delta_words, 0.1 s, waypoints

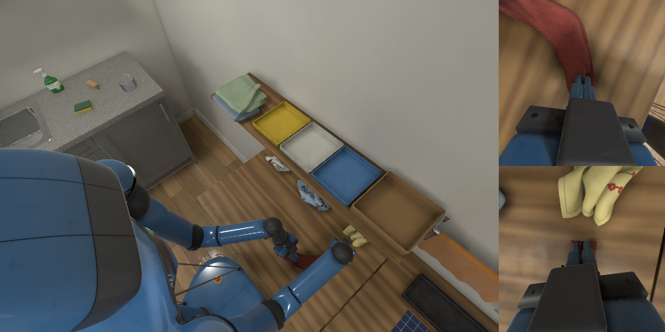R 303 1113 276, 26 91 33, 78 0 -63, 9. L 97 1112 235, 39 86 -32, -63 0 -78, 4. Base. Camera 1138, -7 84 54, 100 9 0

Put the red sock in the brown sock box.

R away 1 tipaway 0 open 8 L right 0 tipaway 0 open 12 B500500500
